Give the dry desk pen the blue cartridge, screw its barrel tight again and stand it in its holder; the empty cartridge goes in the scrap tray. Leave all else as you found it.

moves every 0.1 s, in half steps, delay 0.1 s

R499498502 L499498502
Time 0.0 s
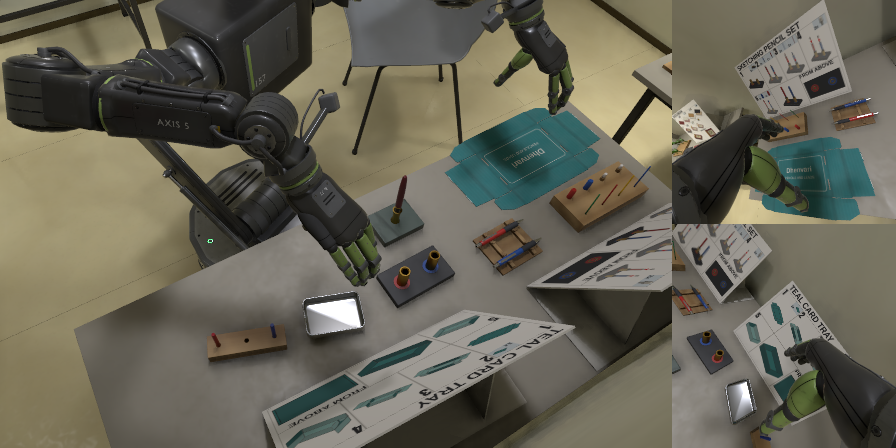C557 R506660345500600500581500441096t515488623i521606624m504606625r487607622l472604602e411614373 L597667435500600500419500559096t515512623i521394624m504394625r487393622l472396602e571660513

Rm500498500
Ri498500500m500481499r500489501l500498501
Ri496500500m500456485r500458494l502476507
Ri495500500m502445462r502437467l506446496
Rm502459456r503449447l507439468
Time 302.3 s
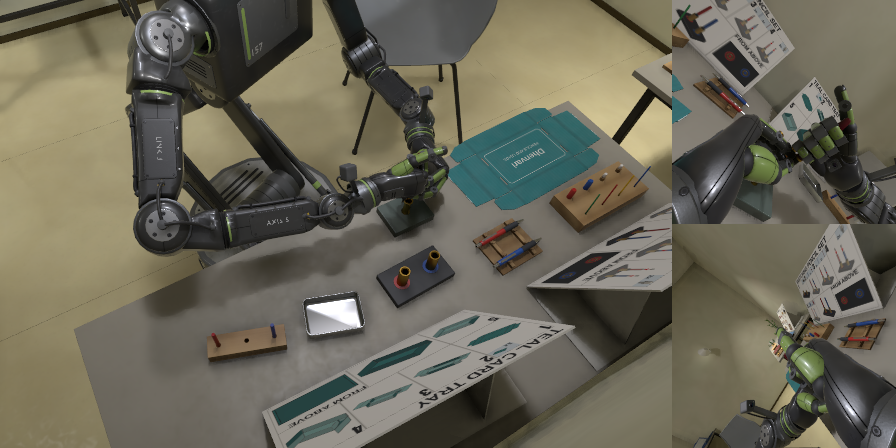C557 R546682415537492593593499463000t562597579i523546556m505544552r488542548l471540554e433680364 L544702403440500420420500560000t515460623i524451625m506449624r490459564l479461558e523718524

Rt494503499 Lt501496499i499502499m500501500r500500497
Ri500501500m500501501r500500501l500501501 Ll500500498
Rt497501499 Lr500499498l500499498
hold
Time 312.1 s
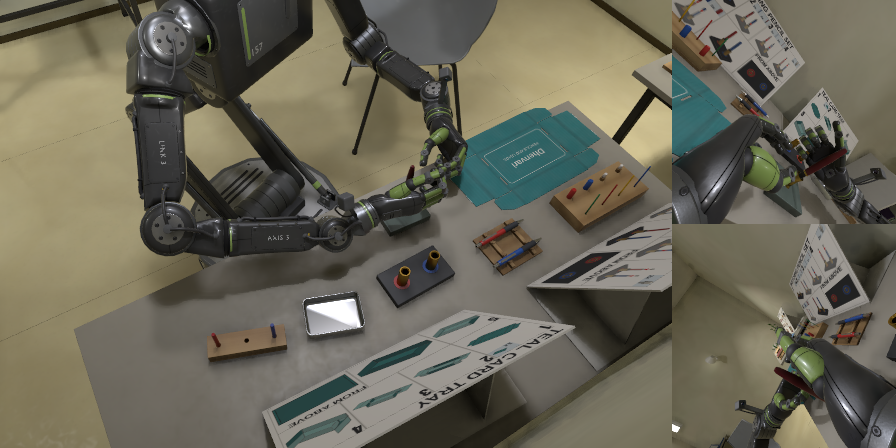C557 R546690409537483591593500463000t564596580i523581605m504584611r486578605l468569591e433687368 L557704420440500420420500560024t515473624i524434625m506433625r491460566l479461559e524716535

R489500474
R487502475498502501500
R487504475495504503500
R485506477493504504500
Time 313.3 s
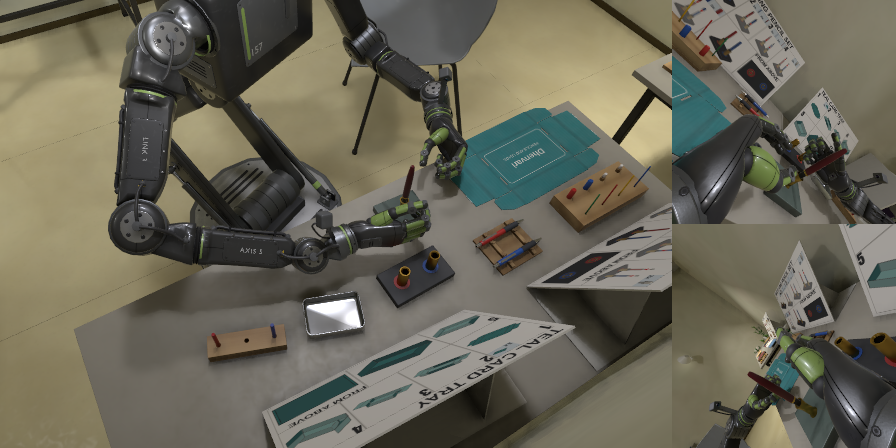C557 R538696394546497589589500454000t564596580i523581605m504584611r486578605l468569591e423681364 L557704420440500420420500560024t515473624i524434625m506433625r491460566l479461559e524716535

R494504493497504503500
R495500497
hold
hold
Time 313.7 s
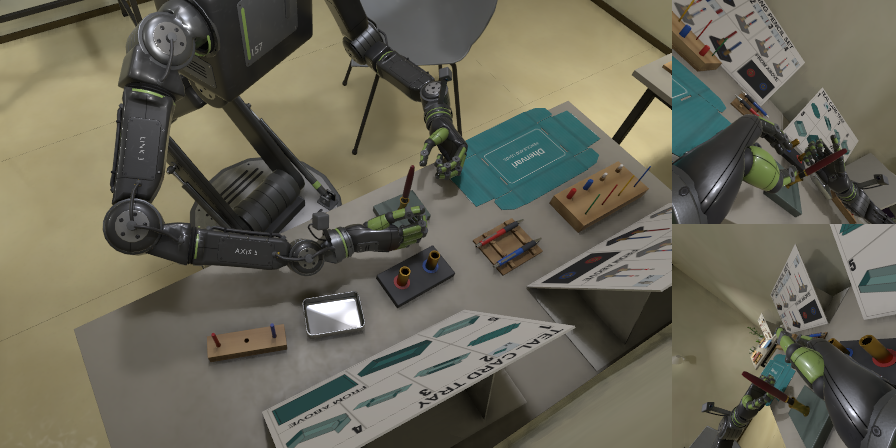C557 R537697393548500588588500452000t564596580i523581605m504584611r486578605l468569591e421680364 L557704420440500420420500560024t515473624i524434625m506433625r491460566l479461559e524716535

hold
Rt502498502i500500503
Rt512478514i500505511m501503503r500496499l500499500
Rt506447533i500516518m501507507r501480491l501493497
Rt478420541i500524515m501517512r502467476l506478487
Rt443414529i500516508m501518510r503469466l509473477
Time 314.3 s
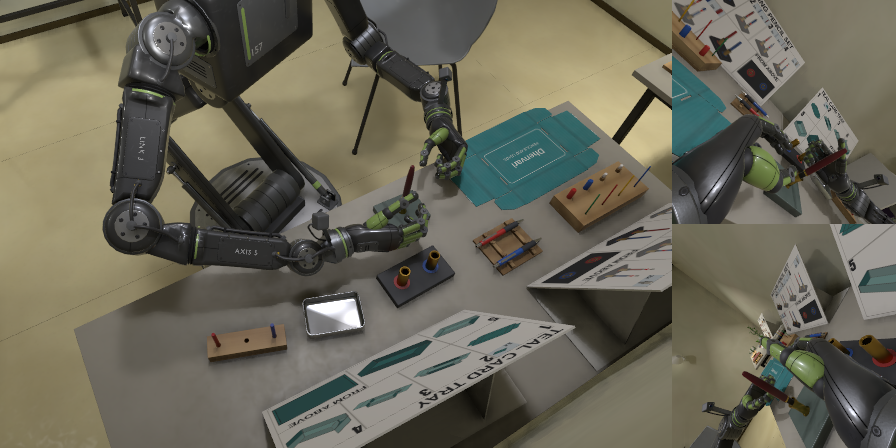C557 R537697393548500588588500452014t575562603i523593621m505589617r487565600l468564589e421680364 L557704420440500420420500560024t515473624i524434625m506433625r491460566l479461559e524716535

Rt450442512i500504502m501511505r502483472l512481474
Rt467470499i500501500m501506502l508493483
Rt487489497r501499494
Rl502500497
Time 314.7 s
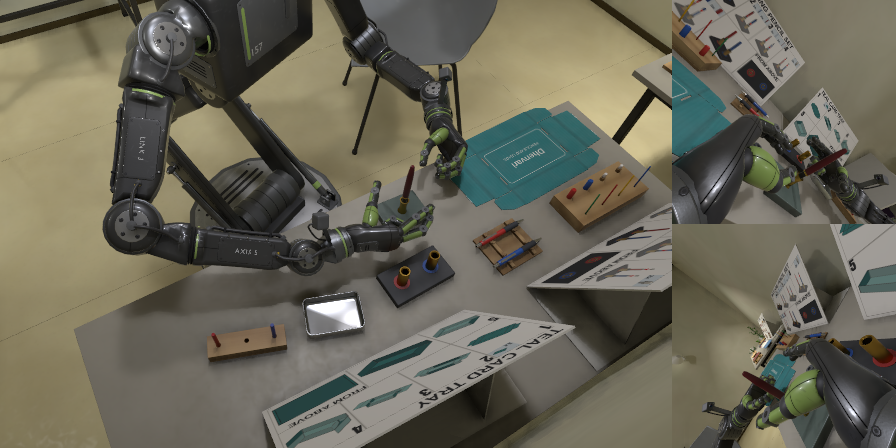C557 R537697393548500588588500452096t520490624i523605625m506605625r490541568l479539562e421680364 L557704420440500420420500560024t515473624i524434625m506433625r491460566l479461559e524716535

Rt497507501i500495501m500495500l500500498
R500498506t499511501i500488501m500488500
R503498510t500513501i500488501m500488500
R504496514t500511500i500493499m500488500
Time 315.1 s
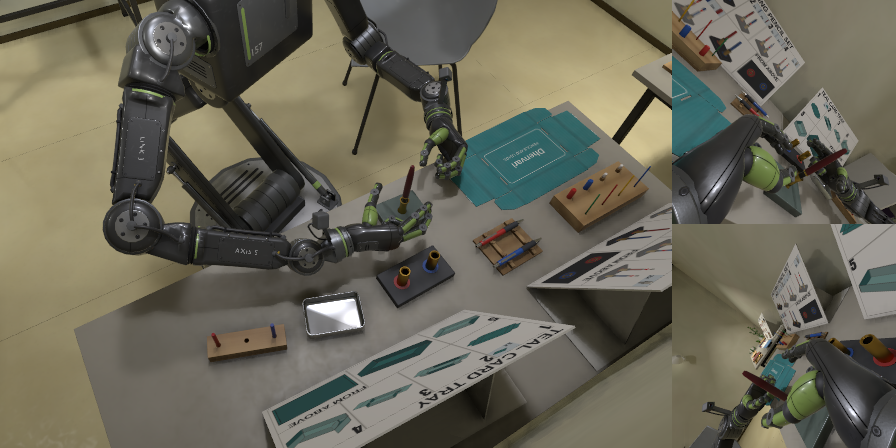C557 R538697393548500588588500452084t515497625i523596627m506598625r490541566l479539560e421680364 L557704420440500420420500560024t515473624i524434625m506433625r491460566l479461559e524716535

R504496514t500511500i500492499m500488500
R504498515498500499500t500512500i500491500m500488500
R506498515t500512500i500489500m500488500
R507498517t500510500i500489500m500488500
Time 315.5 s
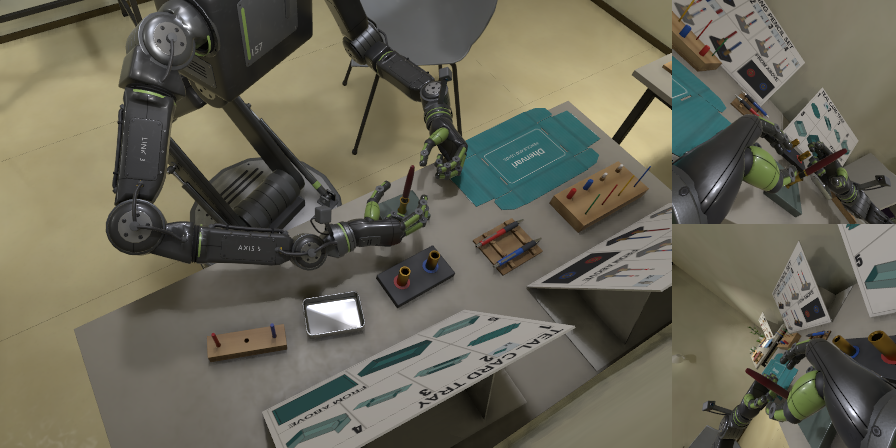C557 R539697396548500588588499452058t515511625i523585626m506583625r490541566l479539560e422681364 L557704420440500420420500560024t515473624i524434625m506433625r491460566l479461559e524716535

R507496517t500509500i500489500m500488500
R505496517t500509500i500488500m500488500
R504498515t500510500i500489500m500494500
R504500514t500504500i500494500m500495500
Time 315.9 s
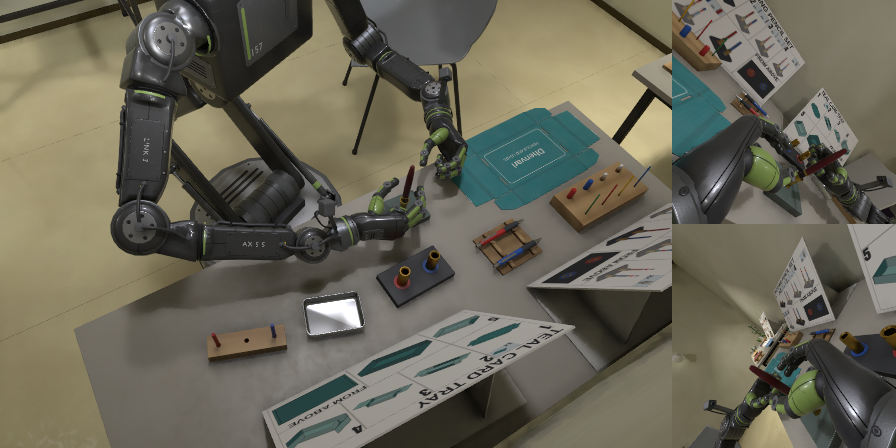C557 R540697399548500588588499452031t515523625i523571626m506568626r490541566l479539560e423682365 L557704420440500420420500560024t515473624i524434625m506433625r491460566l479461559e524716535

R503498510t500504500i500497500
R502498506t500504499i500497499m500496499r500500499l500500499
Rt500502500i500499500m500500499r500499500l500499500
Rm500501500
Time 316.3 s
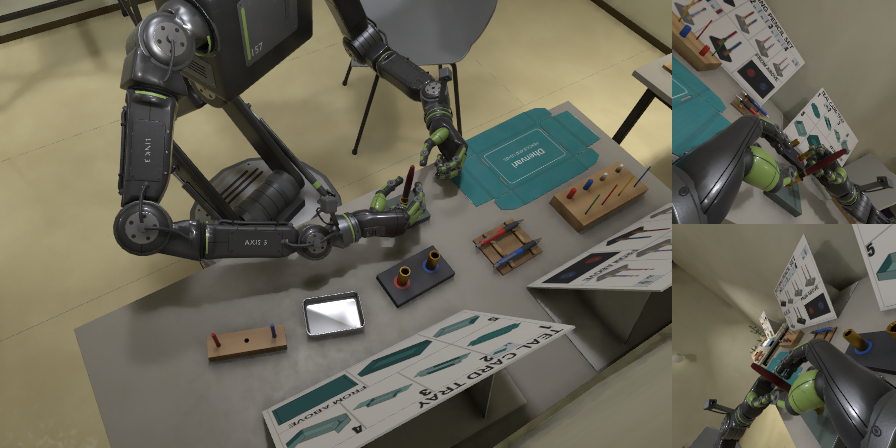C557 R541697401548500588588499452021t515529624i523565625m506564625r490541566l478539559e424683365 L557704420440500420420500560024t515473624i524434625m506433625r491460566l479461559e524716535

hold
Rt500505500i500495500m500496501
Rt500506500i500494500m500495500
Rt500506500i500494500m500494500
Rt500505500i500494500m500494500
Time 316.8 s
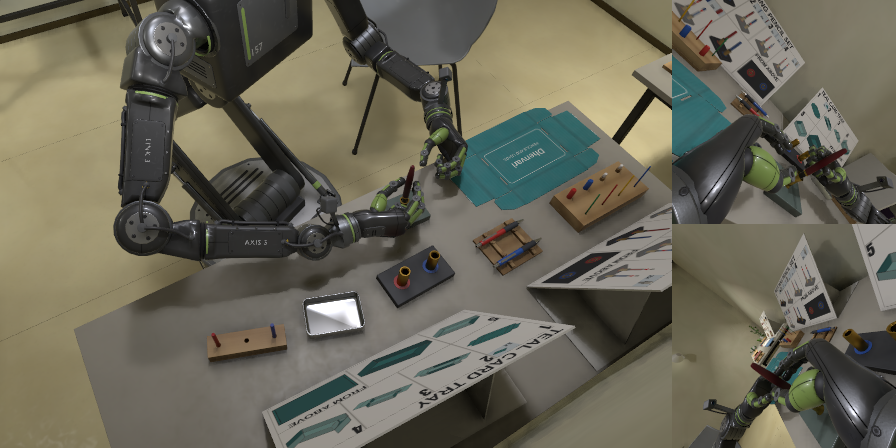C557 R541697401548500588588499452013t515533625i523561626m506561626r490540566l478538560e424683365 L557704420440500420420500560024t515473624i524434625m506433625r491460566l479461559e524716535

Rt500501500i500498500m500495500
Rt500504499i500497499m500499499
Rt501509497i499496498m500498498r500501498l501501498
Rt501514496i499495498m499496498r500500497
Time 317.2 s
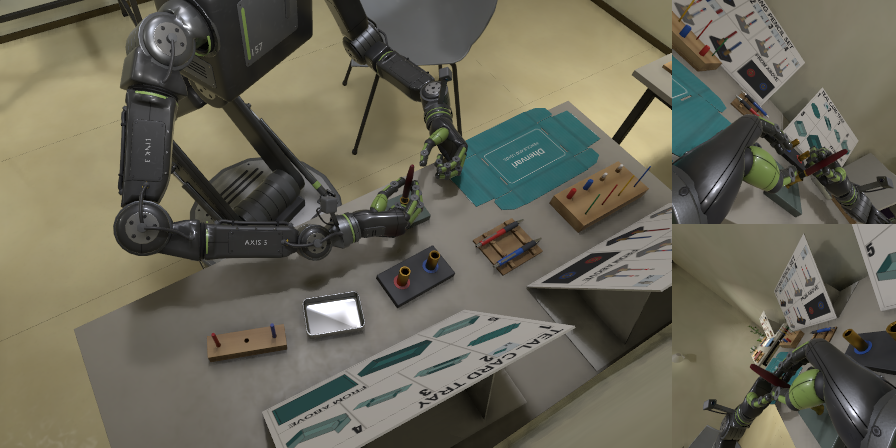C557 R541697401548500588588499452011t515533625i524558626m507559626r490540566l478538560e424683365 L557704420440500420420500560024t515473624i524434625m506433625r491460566l479461559e524716535

Rt501512496m499495498r500500497l501501497
Ri499494498r500500497
Rr500500497l500500498
Rr500500497l500500498
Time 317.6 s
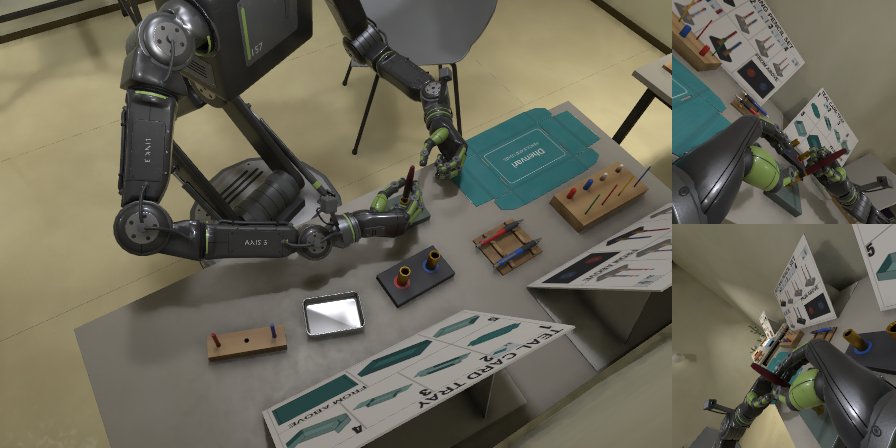C557 R541697401548500588588499452009t515535625i524559626m506559626r490540562l479540557e424683365 L557704420440500420420500560024t515473624i524434625m506433625r491460566l479461559e524716535

hold
Rr500500497l500501498
hold
Rr500501497l500501498
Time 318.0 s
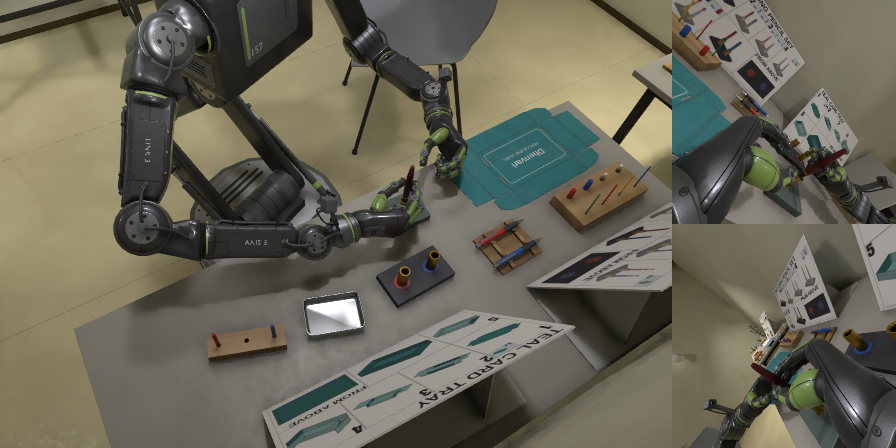C557 R541697401548500588588499452009t515535624i524559626m506559625r491540559l479540554e424683365 L557704420440500420420500560024t515473624i524434625m506433625r491460566l479461559e524716535

Rt501510497
Rt500504499i500498499m500498499r499500500
Rt500499500i500501500m500501500r500499501l500500501
Rt500497500i500503500m500503500
Rt500497500i500503500m500503500
hold
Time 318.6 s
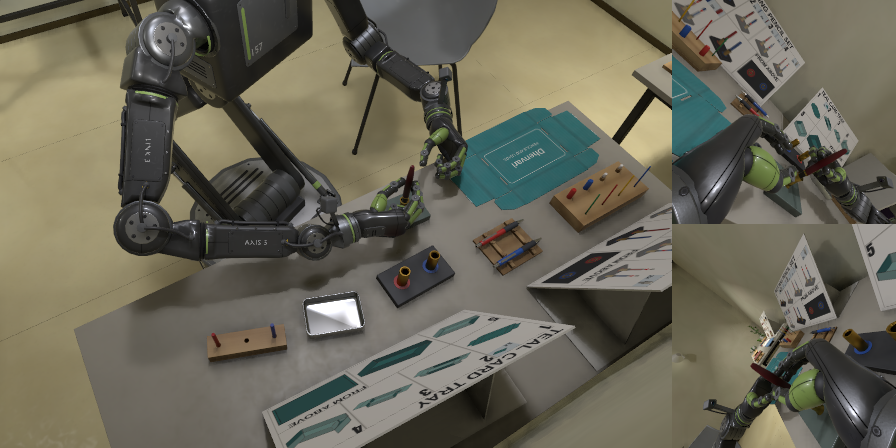C557 R541697401548500588588499452013t515533625i524560626m506560626r490540558l478541553e424683365 L557704420440500420420500560024t515473624i524434625m506433625r491460566l479461559e524716535

Rt500499500i500502500r500500502l500499502
Ri500501500l501499504
R501498504r500501505
Rr500500504l501499503
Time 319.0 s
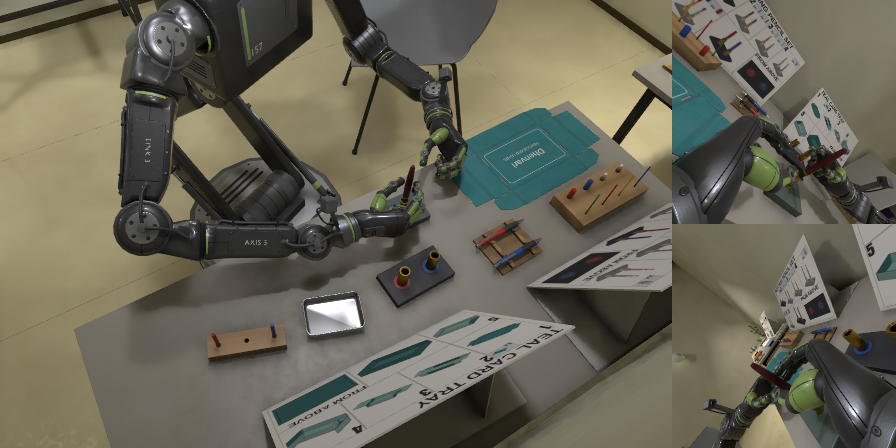C557 R541697401548500588588499452017t515531625i524563626m506562626r491540560l478540555e424683365 L557704420440500420420500560024t515473624i524434625m506433625r491460566l479461559e524716535

Rl500500502
R498498501r500500502l500500502
Rl500500501
Rt500504500i500496500m500496500r499501502
Rt500506500i500494500m500494500
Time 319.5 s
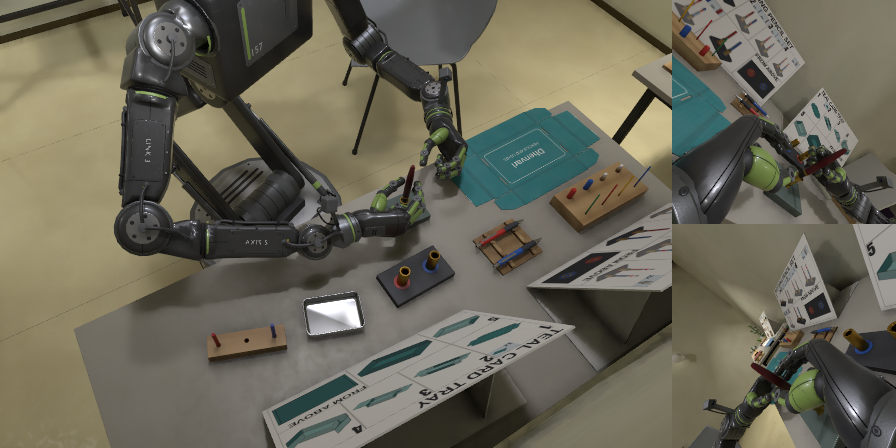C557 R541697401548500588588499452017t515531625i524563626m506562626r491540565l479539559e424683365 L557704420440500420420500560024t515473624i524434625m506433625r491460566l479461559e524716535

Ri500494500
Rt500501500m500499500
Rt500506498i499498499m500497498
Rt501511496i499496498m500496497r500500497l500500498
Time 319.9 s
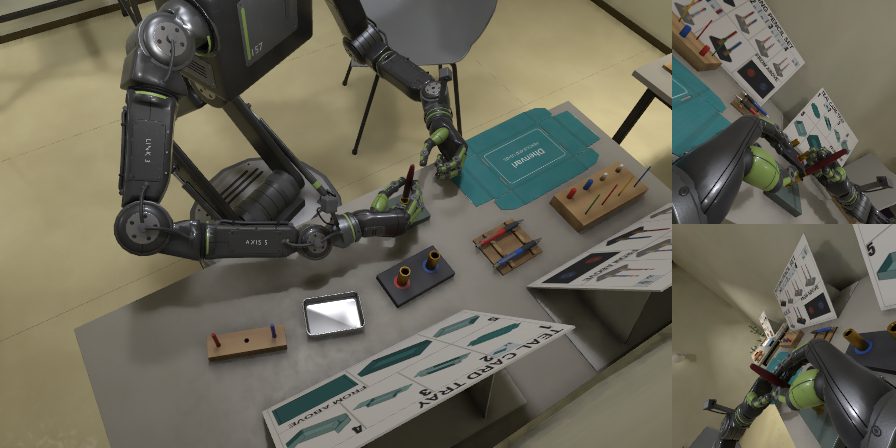C557 R541697401548500588588499452011t515533625i524558626m506559626r490541566l479539559e424683365 L557704420440500420420500560024t515473624i524434625m506433625r491460566l479461559e524716535

Rt501513496m500495497
Ri499494498m500494498r500500497l501500497
Rr500500497
Rl501501498
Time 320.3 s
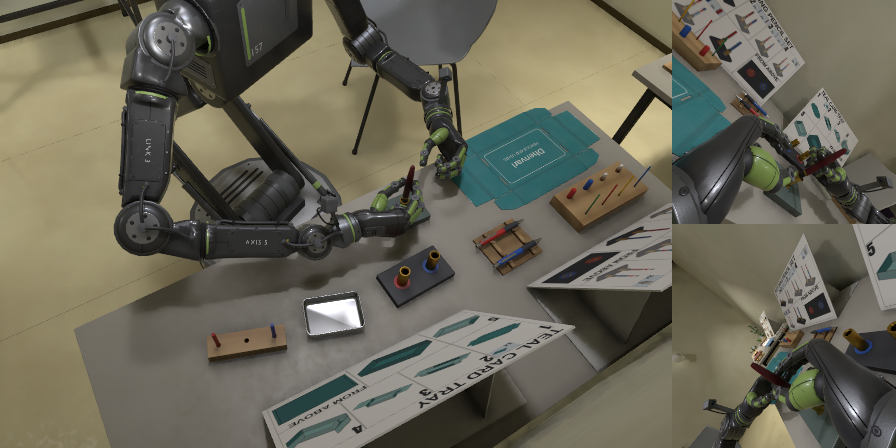C557 R541697401548500588588499452009t515534624i524559626m506559625r490540563l479539557e424683365 L557704420440500420420500560024t515473624i524434625m506433625r491460566l479461559e524716535

Rr500500497l500500498
hold
Rr500501497l500500498
Rt501510497i499495498m499495498r500500498
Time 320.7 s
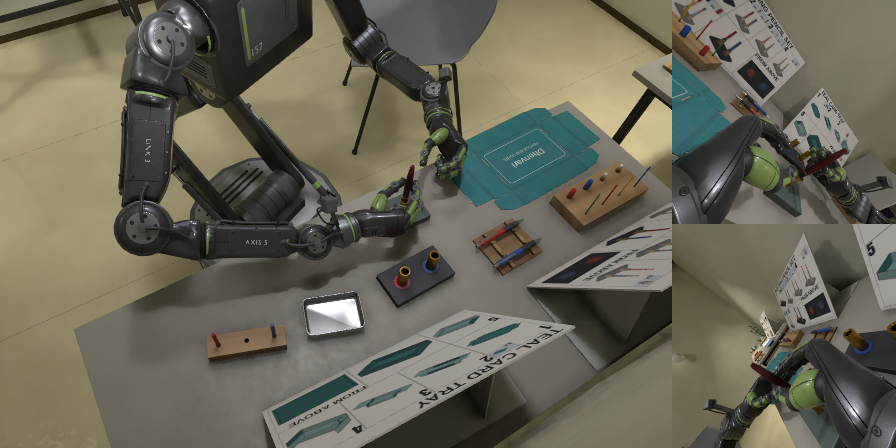C557 R541697401548500588588499452009t515534625i524558626m507558626r490540560l479540555e424683365 L557704420440500420420500560024t515473624i524434625m506433625r491460566l479461559e524716535

Rt500504499i500498499m500498499r500500499
Rt500499500i500501500m500501500r500500502l500500501
Rt500497500i500503500m500503500r500500502
Rt500497500i500504500m500504500
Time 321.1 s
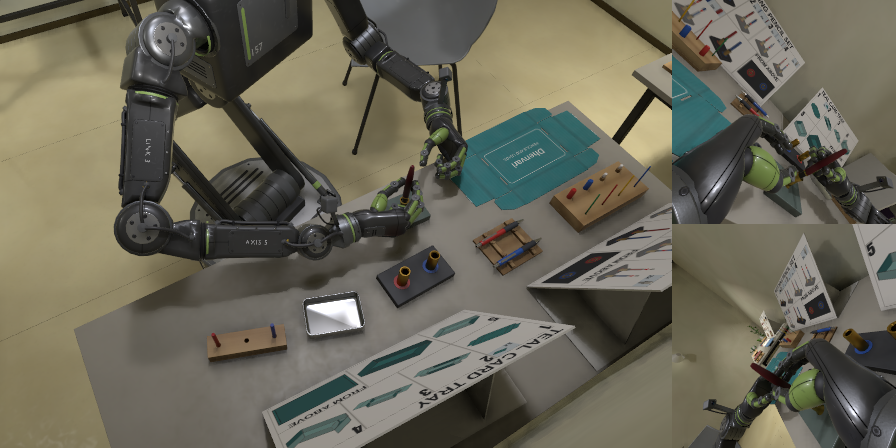C557 R541697401548500588588499452012t515533625i524559626m507559626r490540559l478540554e424683365 L557704420440500420420500560024t515473624i524434625m506433625r491460566l479461559e524716535

hold
Rt500499500r500500502l500500502
Rr500500503l501499503
R499498504t500501500r500501503l501499504
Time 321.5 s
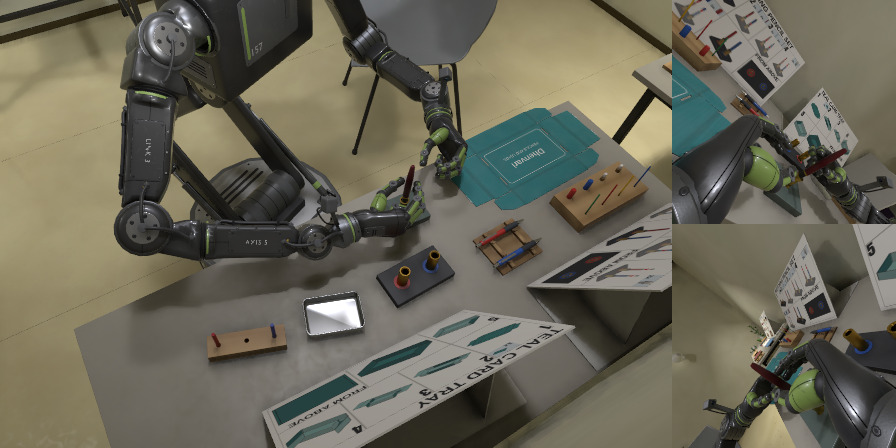C557 R541697401548500588588499452017t515531625i524563625m507563626r490540561l478540555e424683365 L557704420440500420420500560024t515473624i524434625m506433625r491460566l479461559e524716535

Rr500500502
R501498502r500500502
Rr500500502l500500501
Rr500500502
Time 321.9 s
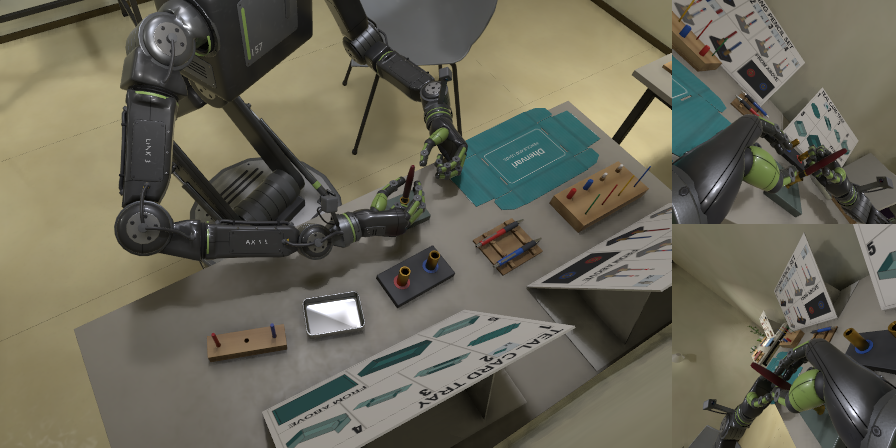C557 R541698401548500588588499452016t515531625i524563625m507563626r490541564l479539559e424683365 L557704420440500420420500560024t515473624i524434625m506433625r491460566l479461559e524716535

Rt500504500i500496500m500495500
Rt500506500i500495500m500494500
Rt500506500i500494500m500494500
Rt500502499i500498500m500498499
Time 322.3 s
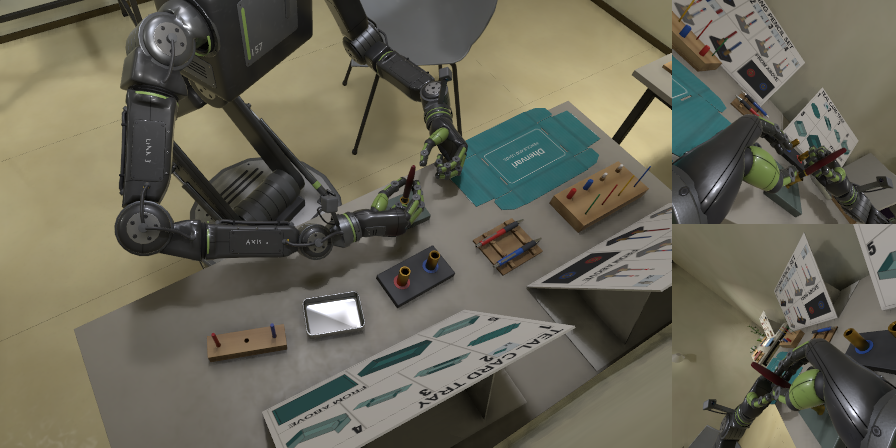C557 R541698401548500588588499452011t515534625i524560626m507560626r490540566l479539559e424683365 L557704420440500420420500560024t515473624i524434625m506433625r491460566l479461559e524716535

Rt501507498i499498499m500496498r500500499
Rt501511496i499496498m499495497r500500497l500501498
Rt501513496i499495498m499494497l501500497
Rr500500497l501501497
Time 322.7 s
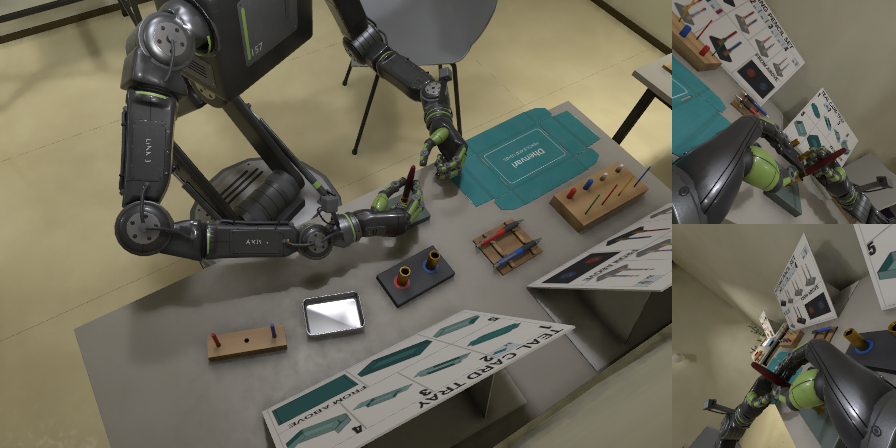C557 R541698401548500588588499452009t515535625i524559625m506559626r490541564l478539558e424683365 L557704420440500420420500560024t515473624i524434625m506433625r491460566l479461559e524716535

Rr500500497l501501498
Rr500500497l500500498
Ri499494498r500500497l500500498
hold
